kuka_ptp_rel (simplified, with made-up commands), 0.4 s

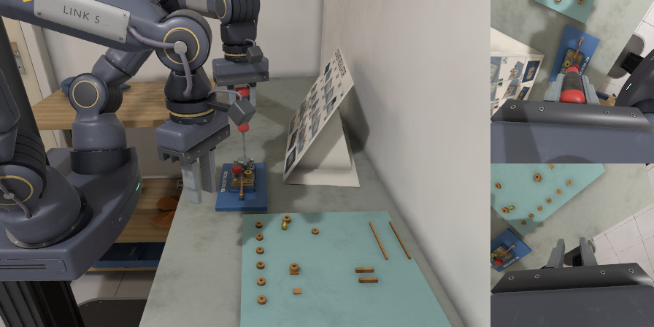R joints -23 10 -25 101 -17 70 33, 408 -276 1046, 0 0 -100, -49 -87 0, 26. L joints -3 43 49 80 -44 88 -17, 463 16 1060, 0 0 -100, -96 -28 0, 29. Torso joints 505. Base. Camera 498 -761 1350, -4 88 -47, 100 2 -4

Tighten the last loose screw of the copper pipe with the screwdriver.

L: PTP_REL {A1 -5.27, A2 -4.81, A3 -9.28, A4 3.02, A5 6.53, A6 -4.08, A7 47.13}
L: GRIP(1.4)
